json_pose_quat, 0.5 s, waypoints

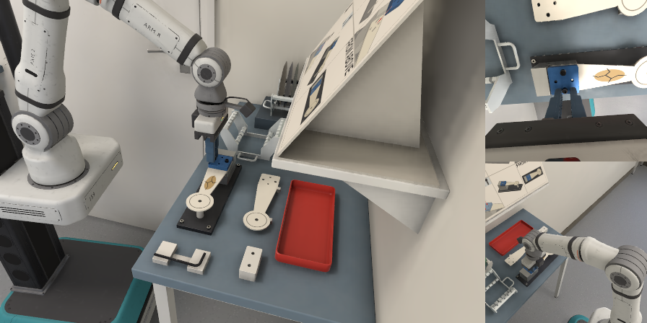R 527 -46 77, 0 0 -100, -14 -99 0, 13. Camera 663 -742 553, -7 82 -57, 99 12 4
{"arm": {"position": [0.527, -0.046, 0.077], "rotation": [0.002, -0.998, 0.068, 0.002], "gripper": 0.013}}

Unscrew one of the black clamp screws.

{"arm": {"position": [0.541, -0.049, 0.078], "rotation": [-0.001, -0.998, 0.067, 0.005], "gripper": 0.012}}
